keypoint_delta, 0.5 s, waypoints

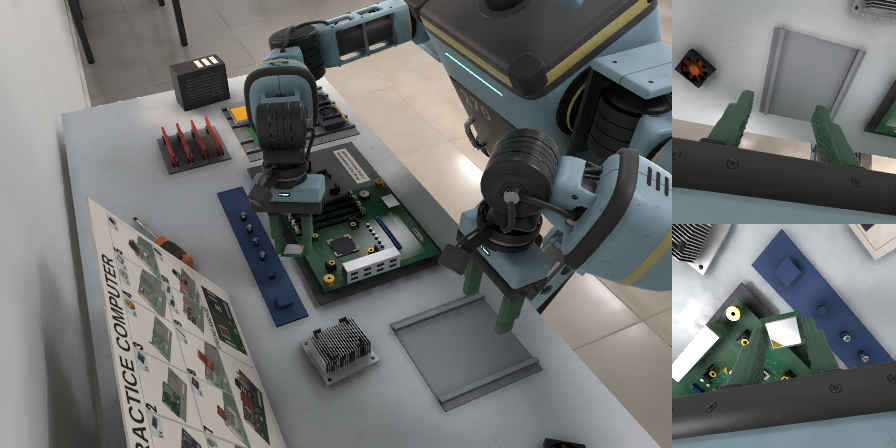R -82 648 677, 3 98 -21, -99 6 14, 37. L 183 559 472, 0 100 0, -40 0 91, 60. Base. Camera 732, -1 66 75, 100 2 0

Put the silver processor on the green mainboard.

R537484511476507512508504563 L500500500 B500500500
